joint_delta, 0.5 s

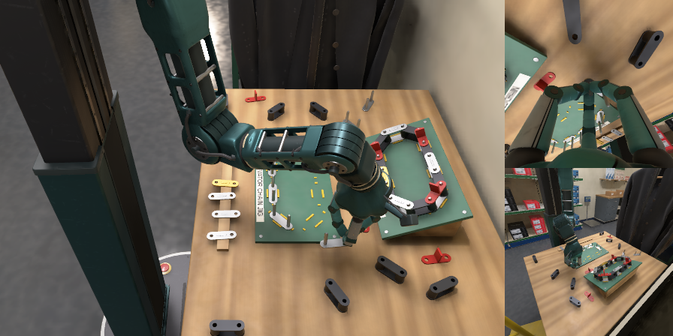R joints 35 6 112 26 -91 138, 391 -171 57, -7 -2 -100, -97 -23 8, 0, tips 0 -7 151, 8 5 152, -8 5 152. Torso joints 757. Base. Camera 177 -681 752, 4 71 -70, 100 -5 1

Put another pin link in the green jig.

R473474535552427389524t500521486i471484475m529484475 B500500500
